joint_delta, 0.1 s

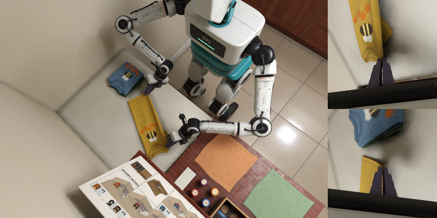R joints 85 33 -119 123 37 -87 37, 447 -187 45, 53 -24 -81, -74 34 -59, 4. L joints 57 40 -74 96 45 -56 -55, 593 132 43, 53 -25 -81, -74 34 -59, 4. Torso joints 349. Base. Camera 677 375 1348, -16 -30 -94, -69 72 -11

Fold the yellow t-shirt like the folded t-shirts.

R485492494499484494515497 L488510498511490507506496 B500500500
